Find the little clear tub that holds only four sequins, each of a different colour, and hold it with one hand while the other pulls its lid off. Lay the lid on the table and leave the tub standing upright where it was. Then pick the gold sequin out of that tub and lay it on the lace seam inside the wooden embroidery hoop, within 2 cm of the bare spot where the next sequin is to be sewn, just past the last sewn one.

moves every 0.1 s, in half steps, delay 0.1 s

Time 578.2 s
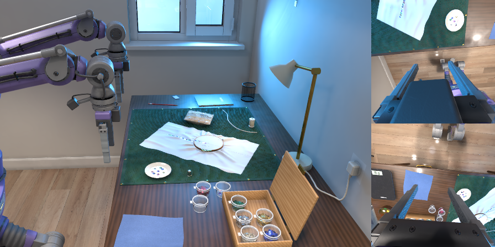C527 R446629448500600500493500600080e345575427 L439622538500600500507500400080e341576515

hold
R500496500 L500496500
R500486500e500488500 L500486500e500488500
R500474500e498474499 L500474500e498474499
R500464500e498462499 L500464500e498460499
R500456500e500458500 L500456500e500458500
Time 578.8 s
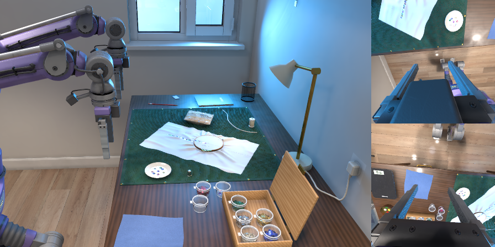C527 R446623448500600500493500600080e345570427 L439617538500600500507500400080e341571515

R502446501e502458501 L500446500e502458501
R502450501e502458501 L502450501e502458501
R502452501e500456500 L502452501e500458500
R500456500e498456499 L503454499e498456499
R500456500e498456499 L501456498e498454499
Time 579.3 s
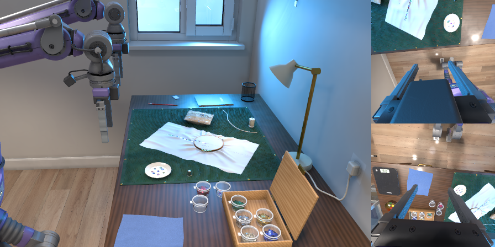C527 R446610448500600500493500600080e346559427 L439603538500600500507500400080e342560516

R501456498e498454499 L500456500e496454499
R503454499e498452499 L502456501e496452499
R502456501e498450499 L502456501e496450499
R502458501501500498500e496448499 L502458501501500498500e494448498
R502456501e496448499 L500456500e494448498
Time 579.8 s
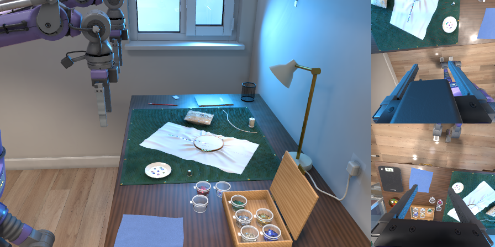C527 R446598448501600500493500600080e346546426 L440591538500600500507500400080e341547515

R500458500e498448499 L500458500e496446499
R500460500e498446499 L502460501e496446499
R502460501e498446499 L502460501e496446499
R500466500e498448499 L500464500e494446498
R498476499499500502500e496448499 L498476499499500502500e492448497
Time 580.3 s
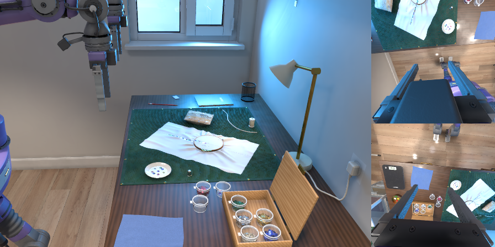C527 R447587448501600500493500600080e345532426 L440580538501600500507500400080e340532515

R496490499e496464499 L496490501e494464498
R496500499 L496500501
R496504501
L494496498500500500500
R496492501500500500500
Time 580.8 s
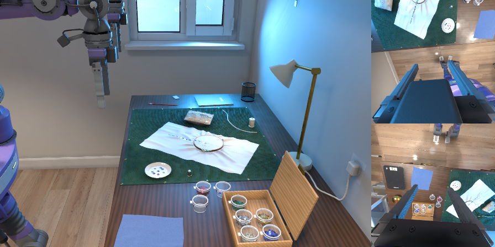C527 R445586448500600500493500600080e344528426 L439580537500600500507500400080e339528514

hold
R511508498503506499500 L514506496
R515524493508520494500 L524516487499504497500
R519540488514534490497 L537530473496508492500
R526554486519544488500 L556542461495510490500
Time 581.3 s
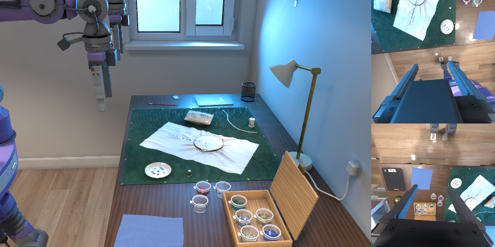C527 R448591446504600505506494600080e343527425 L443583535502600498504498400080e341528514

R533562484521548488495 L574552452496512488496
R536564483523550489500 L582558448495514485500
R533562484526550492500 L580560448495514485494
R531560483528550493500 L578560447495514485500
R532562482529550495496 L581560446495514485500
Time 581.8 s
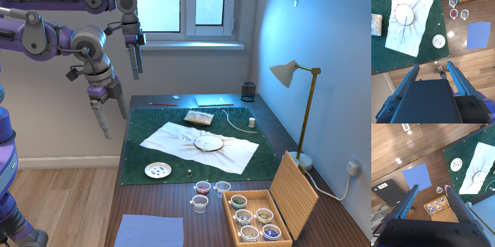C527 R456608442519596522548471583075e343527424 L464599521513599493492494401074e352531514

R534562482531548496500 L582560448495514485500
R534562482532548499500 L582560448497514484496
R531560483532546501500 L580558448497514484500
R531560483534546501496 L578558447497514484500
R531560483535544502500 L580558448497514484500
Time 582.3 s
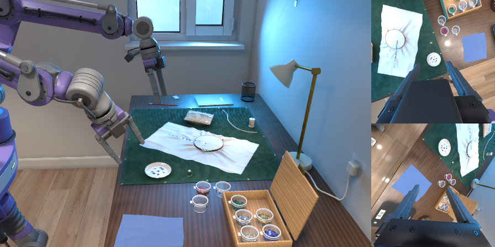C527 R465625438533586538576452543067e351529422 L485615507525596488478493403070e366538513

R532562482537542504500 L580560448497512484497
R532560482540540508500 L581560446497512484500
R532560482542540508496 L580558448497512484500
R532560482541538510500 L580558448499514485500
R530560481541536510500 L580560448500514483496
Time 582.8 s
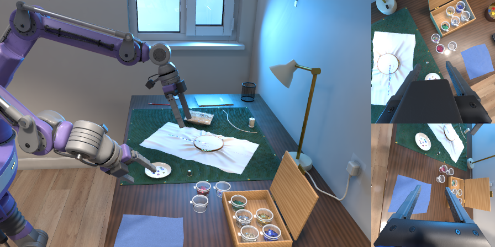C527 R473641433545572553587451493063e368536417 L506631493536591482466495406067e383551509

R530560481542536513500 L578560447500512483500
R532560482544534513496 L574564452499510485500
R532560482546532514500 L566574458498510487500
R530560481545528516500 L557584465499508491500
R530558481547526517500 L543590475
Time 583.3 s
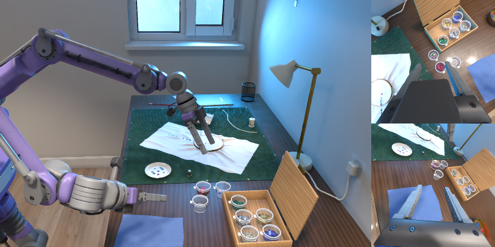C527 R482657428555554564583474451059e388552407 L525650481545586477456499410063e397569505

R528556482545524516497 L529584485501500498500
R523548483537520515500 L520566490
R517532489526512511500 L513542494
R508516496513506505500 L505518498
L500504500
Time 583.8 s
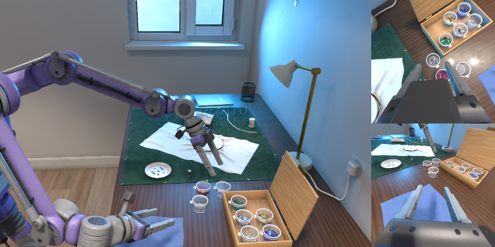C527 R487668424560540569576500435056e399567401 L530665478546586478456500410063e403582503

hold
hold
L505518498
L512536496
R501500498 L515548495
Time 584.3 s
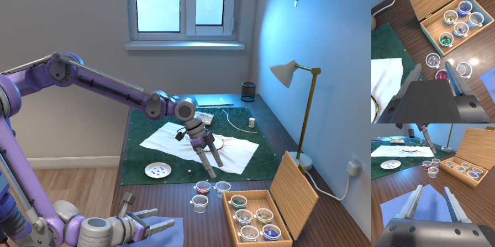C527 R487668425560540569576500434056e399567401 L531669478546586478456500410063e404585503

L515550495
L515544495
L513534494
L513526494
L510522495
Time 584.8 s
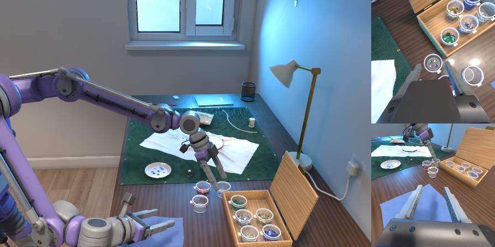C527 R487668424560541569576500435056e399567401 L535679476546586478456500410063e407598502

L507514498
L503506499
hold
L500500500500500500496
hold
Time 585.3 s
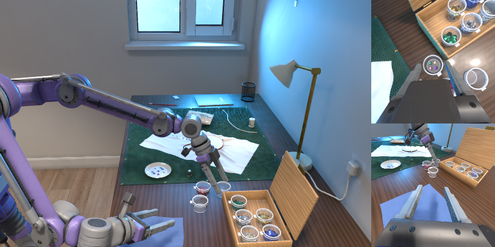C527 R487668424560540569576500435056e399567401 L536681476546586478456500410063e407601502

hold
L500500500500500500496
hold
L500500500500500500496
hold
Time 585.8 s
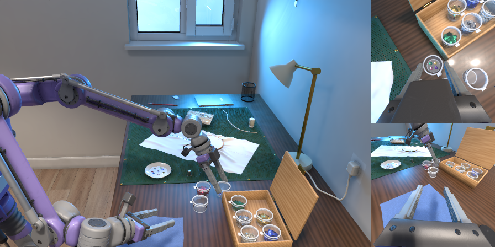C527 R487668424560540569576500435056e399567401 L536681476546586478456500410055e407601502

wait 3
L500482500
L500464500
L498448499
L494442498
L469450491500492500500
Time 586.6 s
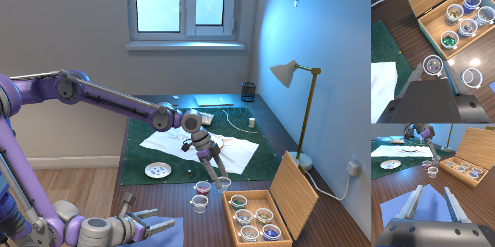C527 R487668424560540569576500435056e399567401 L535673476546586478456500410055e406594502

L440468483500486500500
L421484478500482500500
L416496479499482502500
L416500479499482502500
L416502479501480503500
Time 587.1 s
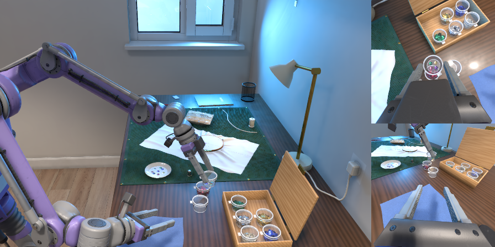C527 R487668424560540569576500435056e399567401 L518667472549586484469500405055e396569498

L417500477502480501500
L417502477500482500500
L423506479500482500500
L430514482500482500500
L452530487500488500500
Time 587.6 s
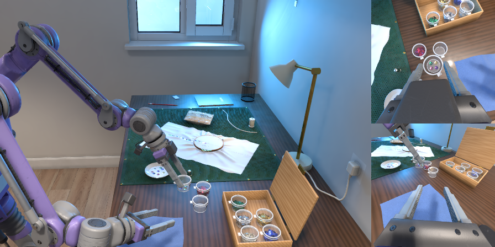C527 R487668424560540569576500435056e399567401 L496668466551586493486500401055e386557494

L477546494
L492550497
L498546499
L500534500
L500524500
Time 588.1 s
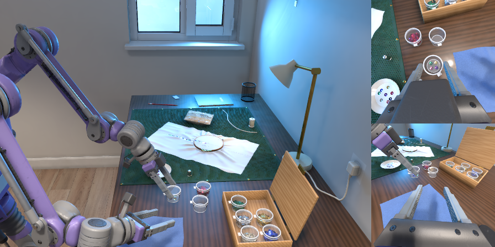C527 R487668424560541569576500435056e399567401 L491679464552586495490500401055e390562492

hold
hold
hold
L500500500500500500510
L502500501500500500509
hold
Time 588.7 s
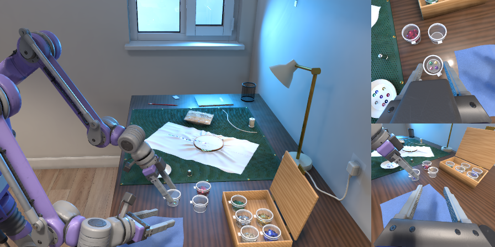C527 R487668424560540569576500435056e399567401 L491681464551586495490500401055e390563491

L500500500
hold
hold
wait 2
L497490501
L493474502
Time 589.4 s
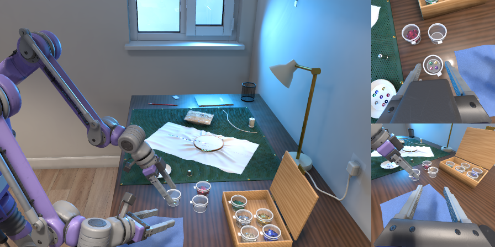C527 R487668424560541569576500435056e399567401 L491681464551586495490500401064e390563492

L487456502
L485442501
L487448500492488504500
L496468501482468509500
L502488501474450514500
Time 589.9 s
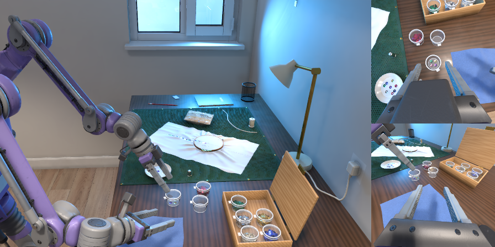C527 R487668424560540569576500435056e399567401 L488669465549587495500494400064e384554493

L504498501471440517500
L502500501469436517500
L500502500471434517500
L500502500472432518500
L503502499474432519500
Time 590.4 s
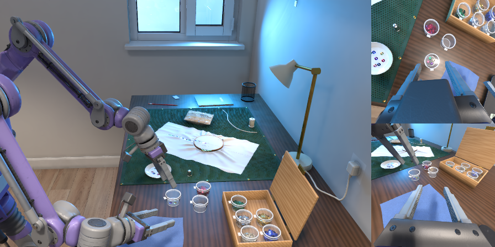C527 R487668424560541569576500435056e399567401 L489669465537593496557474422064e386557493

R499502508 L503502499475432517500
R496506518 L502502501478430515500
R491510531 L502502501479428516500
R487516544 L503504499481428517500
R484520556 L503504499484428516500
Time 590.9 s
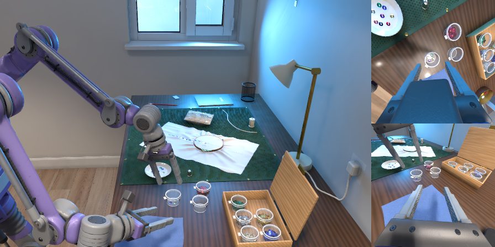C527 R485670430560540569576500434056e400568404 L489669465524597498595476479064e389561493

R481524565 L504502501486428516500
R481524572 L504502501488428517500
R480526574 L503502499490428516500
R487526566 L503502499493428514500
R500528555 L503504499493426514500
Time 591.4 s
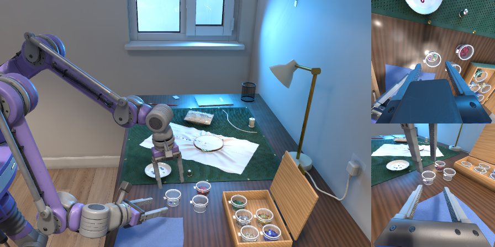C527 R481677448560540569575500434056e404572413 L490670464511599499589491544064e393567492

R512524544 L504504501495426515500
R517520531 L504502501499426515500
R513514517 L502500501500442511500
R506506506 L501500498501472504500
hold
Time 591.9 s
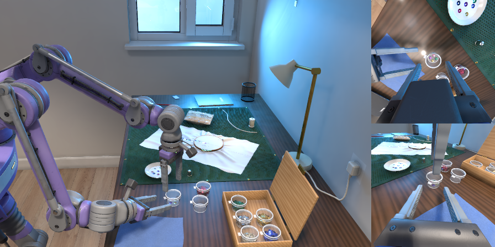C527 R483681456560540569576500434056e407576417 L491671465500600501554499584064e397574491

L498500499500500500500
hold
R505504504 L500506500
R514510514 L503514499
R522516521 L504522499
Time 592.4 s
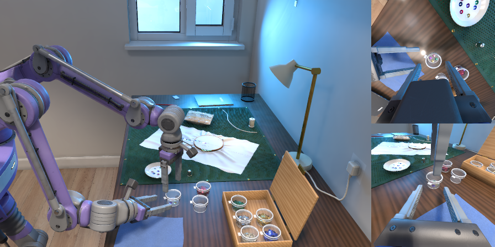C527 R485682457560540569576500435056e407577418 L491672464500600501554499584064e398575491

R527518525 L504528499
R526516524 L503528499
R522512523 L503524499
R519508519 L502520501
R517506519 L500518500
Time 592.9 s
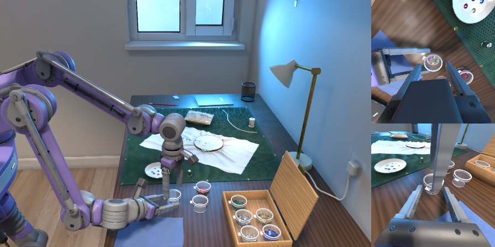C527 R491686463560541569576500435056e409582421 L492678464500600501554499584064e399579491

R512504515500500500491 L500516500
L500516500
L500512500
hold
hold
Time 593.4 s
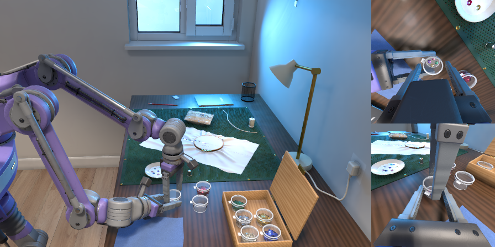C527 R492686465560541569576500435047e410582423 L492682464500600501554499584064e400581491

R500500500499500502490 L500500500
R500500500499500502490
R500500500500500500490
R500500500500500500490
R500500500500500500490 L500500500500500500460
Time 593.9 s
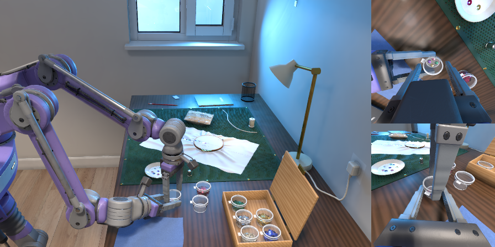C527 R492686465560541569576500435045e409582423 L492682464500600501554499584064e400581491

L500500500500500500460
L500500500500500500460
L500500500500500500460
L500500500500500500490
L500500500500500500490
L500500500500500500490
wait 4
L500496500
L500492500
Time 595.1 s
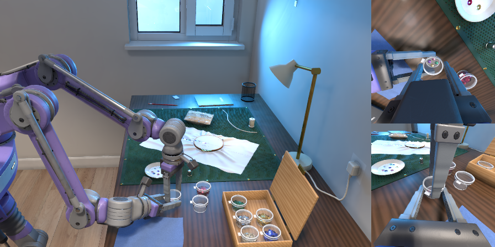C527 R492686465560541569576500435045e409582423 L492682464500600501554500584055e400581491

L500488500
L500484500
L500482500
L500480500
L500478500
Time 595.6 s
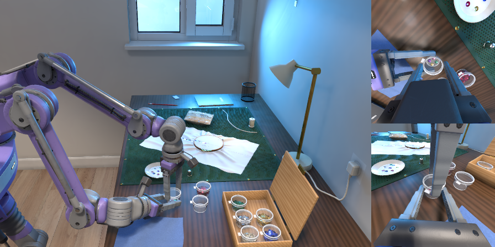C527 R492686465560541569576500435045e409582423 L492679464500600501554499584055e399579491

L500476500
L500482500
hold
hold
hold
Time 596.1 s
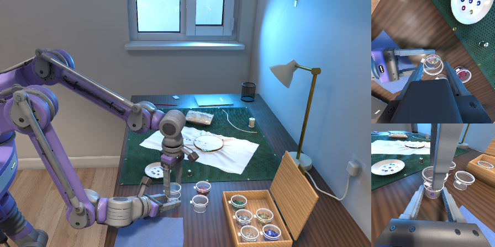C527 R492686465560541569576500435045e409582423 L492675464500600501554499584055e399577491

L490490511
R500502500500500500510 L474482525
R500502500498500499504 L456488542
L441504553
R500500500500500500500 L440518555
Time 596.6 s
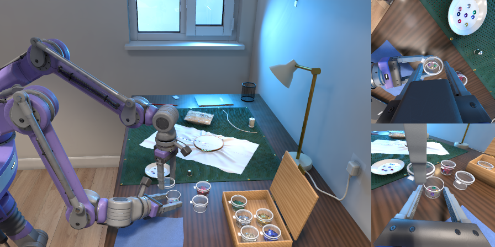C527 R492686465560541569576500435055e409582423 L483673472501600500554499584055e394567495

R500498500 L448530550
L468546531
L486556514
L497552503
L500540500
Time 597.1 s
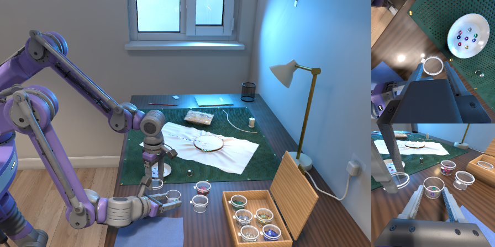C527 R492686465560541569576500435049e409582423 L475684479500600500554500584055e394567497

L500528500
L500520500
hold
L500504500
hold
hold
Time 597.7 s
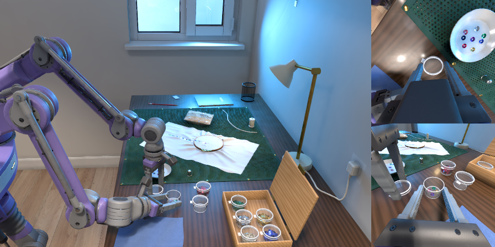C527 R492686465560541569576500435049e409582423 L475689479500600500554500584055e396569497

L500500500500500500510
R502500501500500500460
R502500501500500500460 L500498500
R500500500500500500460 L501494498
R500500500500500500490 L502480501
R500500500500500500490 L502464501500500500460
R500500500500500500490 L503444499500500500460
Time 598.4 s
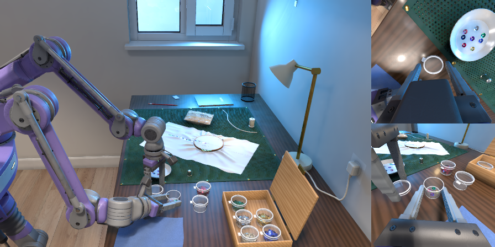C527 R493686465560541569576500435045e409582423 L476686479500600500554500584065e394567497

R500500500500500500490 L509432493502502501460
L527442471506516506500
L546464455509532510460
L554484449509536512472
L550498454507530511500
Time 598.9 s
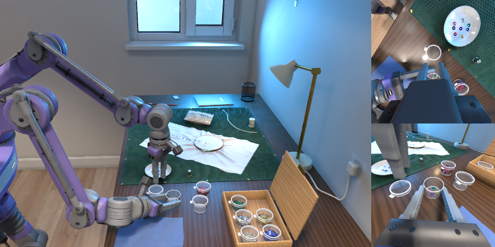C527 R493686465560541569576500435045e409582423 L482673473495600505566499575013e396571493

L538510465506518506500
L529518472503510503500
L522524480
L517524483
L510516491
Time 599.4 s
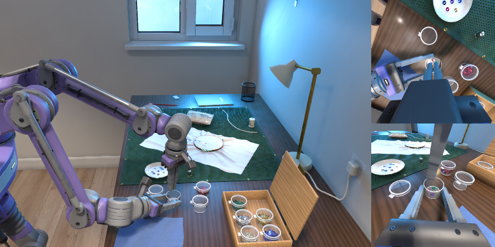C527 R493686465560541569576500435045e409582423 L491677465491599509575501566004e402588488

hold
L500500500
hold
L501504498
L503518497499500497500
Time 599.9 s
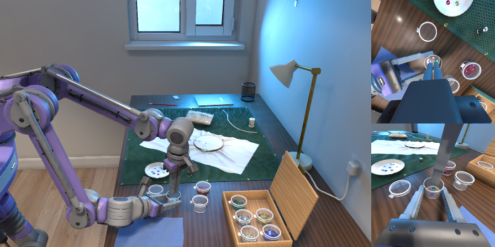C527 R493686465560541569576500435045e409582423 L492678464491599509575501566004e402589488

L504532495499502497500
L504536495498502499500
L502532494498502499500
L501524498
L501518498
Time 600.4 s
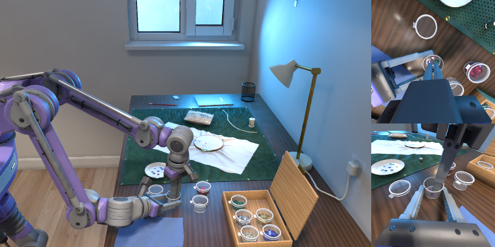C527 R493686465560541569576500435045e409582423 L493686463493599508576501565004e403593487

L501514498
L501510498
hold
hold
L500502500503500503500
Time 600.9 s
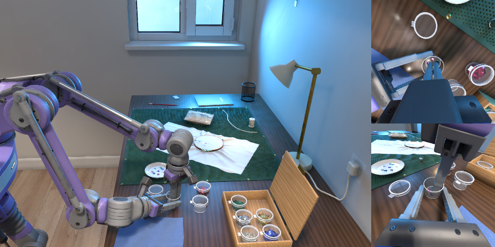C527 R493686465560541569576500434045e409582423 L493687463493599508576500565004e403595487

L500502500508500507500
L499502502508500507500
L499502502505500504500
L499502504
L499502504502500501500
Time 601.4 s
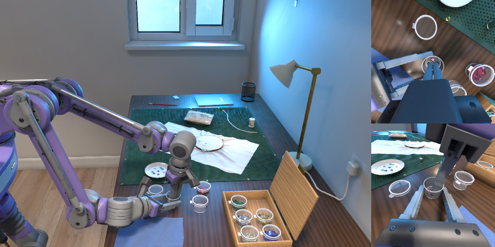C527 R493686465560541569576500435045e409582423 L492687463489599512576501565004e404600486

L499502504
L499502504
L499500504
L501496503
L499492502
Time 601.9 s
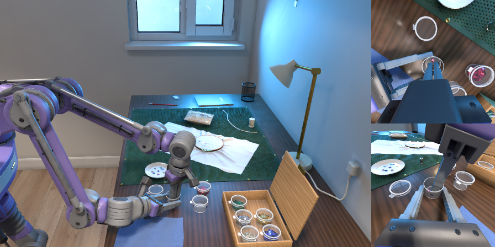C527 R492686465560541569576500435045e409582423 L492687464489599513576500565004e404599486

L496490501500500500507
hold
hold
hold
R500500500
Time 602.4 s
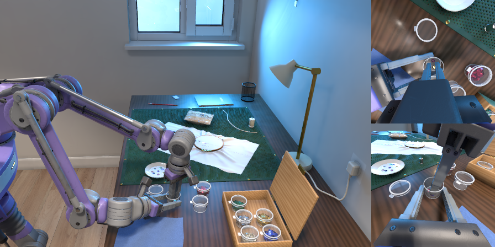C527 R493686465560541569576500435045e409582423 L492686464489599513576500565011e404597486

hold
L500502500
L500504500
L500506500
hold
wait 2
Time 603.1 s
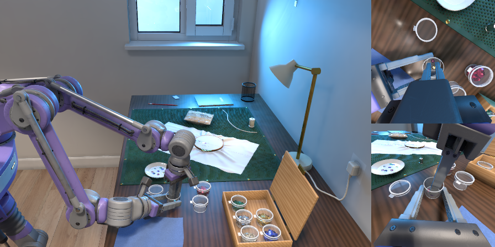C527 R493686465560541569576500435045e409582423 L492687464489599513576500565011e404598486

L504502495498500499496
L507502492
L505504493
L503504497
L503506499
L501508498
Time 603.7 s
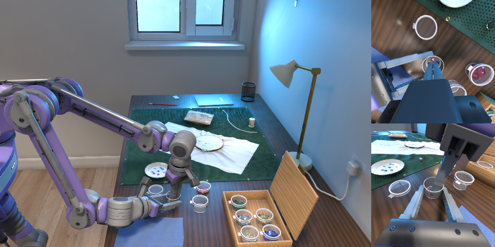C527 R493686465560541569575500434045e409582423 L493687463489599512576501565003e404600486

hold
L501504498
hold
hold
L500504500
